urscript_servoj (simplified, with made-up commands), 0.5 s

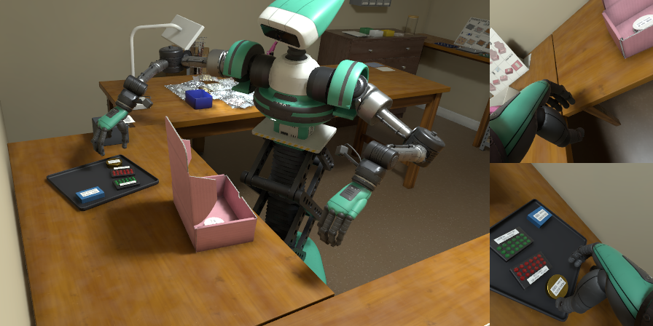R joints 56 84 -50 109 59 -60 46, 526 -421 895, 0 0 -100, 96 -27 0, 68, tips 15 5 124, 24 88 126, 6 88 125, -10 40 66, -21 39 60. L joints 46 66 -26 96 75 -68 -6, 562 368 916, -1 1 -100, -93 37 1, 47, tips 15 -16 125, 21 -78 126, 4 -78 125, -13 -78 122, -27 -80 109. Torso joints 213. Base. Camera 1427 564 1525, -79 -42 -46, -50 86 8
right: servoj([0.9723, 1.4707, -0.8805, 1.8978, 1.0305, -1.0403, 0.8074])
right: rq_move(73)
right: set_thumb([0.015, 0.005, 0.124])
right: set_index([0.024, 0.088, 0.126])
right: set_middle([0.006, 0.088, 0.125])
right: set_ring([-0.010, 0.040, 0.066])
right: set_little([-0.021, 0.039, 0.060])
left: servoj([0.8010, 1.1462, -0.4462, 1.6755, 1.3056, -1.1921, -0.0990])
left: rq_move(131)
left: set_thumb([0.015, -0.016, 0.125])
left: set_index([0.021, -0.078, 0.126])
left: set_middle([0.004, -0.078, 0.125])
left: set_ring([-0.013, -0.078, 0.122])
left: set_little([-0.027, -0.080, 0.109])
set_torso([0.213])
set_base([0.000, 0.000, 0.0000])

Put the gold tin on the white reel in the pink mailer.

right: servoj([0.9484, 1.4072, -0.8951, 1.9180, 0.8424, -1.2016, 1.1521])
right: rq_move(58)
right: set_thumb([0.015, 0.002, 0.124])
right: set_index([0.024, 0.091, 0.126])
right: set_middle([0.006, 0.091, 0.125])
left: rq_move(130)
left: set_thumb([0.015, -0.016, 0.124])
left: set_ring([-0.012, -0.079, 0.121])
set_base([0.000, 0.000, 0.0001])
